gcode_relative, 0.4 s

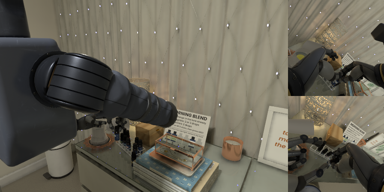R 416 30 148, 0 0 -100, 94 -34 0, 13, tips 15 32 124, 24 59 126, 6 61 125, -10 43 56, -22 41 51. L 417 98 177, 44 -90 -5, -90 -44 0, 50, tips 15 -14 124, 24 -79 126, 7 -79 126, -10 -40 66, -21 -39 59. Base. Camera -145 -527 545, 78 55 -28, 57 -82 -1

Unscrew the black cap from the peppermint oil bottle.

T1 G91 G1 X18.7 Y7.4 Z35.7 A-0.1 B0.1 C-25.1 S0.0
T1 M100 (thumb) -0.5 -0.7 0.9
T1 M100 (middle) -0.4 -1.1 0.1
T2 G91 G1 X0.0 Y0.0 Z0.0 A0.0 B0.0 C0.0 S50.1
